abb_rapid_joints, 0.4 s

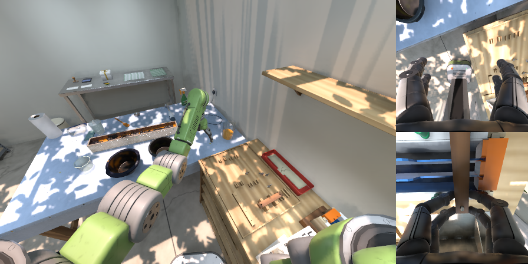R joints 98 1 67 31 138 122 -161, 14 -674 131, 0 0 -100, -94 -35 0, 20, tips 18 -18 146, 18 18 146, -18 18 146, -18 -18 146. L joints -23 67 -11 62 107 163 -140, 635 -37 293, 0 0 -100, 0 -100 0, 126, tips 18 74 147, 18 -74 147, -18 -74 147, -18 74 147. Torso joints 832. Base. Camera 116 -8 834, 73 -4 -68, -6 -100 0
T_ROB_R: MoveAbsJ [98.2,0.8,67.5,30.8,137.8,122.4,-161.2], vmax, fine, tool0;
T_ROB_R: g_MoveTo 19.9;
T_ROB_R: Set_thumb [18.4,-17.9,145.9];
T_ROB_R: Set_index [18.4,18.0,146.0];
T_ROB_R: Set_middle [-18.4,18.0,146.1];
T_ROB_R: Set_ring [-18.4,-17.8,146.1];
T_ROB_L: MoveAbsJ [-22.8,66.8,-11.4,62.3,107.0,162.7,-140.2], vmax, fine, tool0;
T_ROB_L: g_MoveTo 126.1;
T_ROB_L: Set_thumb [18.4,74.0,146.6];
T_ROB_L: Set_index [18.4,-74.1,146.5];
T_ROB_L: Set_middle [-18.4,-74.1,146.5];
T_ROB_L: Set_ring [-18.4,74.1,146.5];
Set_torso [831.6];
Set_base [0.0,0.0,0.0];

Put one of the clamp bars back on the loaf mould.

T_ROB_R: MoveAbsJ [98.3,1.0,67.5,30.6,137.7,122.7,-161.3], vmax, fine, tool0;
T_ROB_R: g_MoveTo 8.6;
T_ROB_R: Set_thumb [18.4,-16.4,145.4];
T_ROB_R: Set_index [18.4,15.0,145.1];
T_ROB_R: Set_middle [-18.4,15.0,145.1];
T_ROB_R: Set_ring [-18.4,-14.9,145.1];
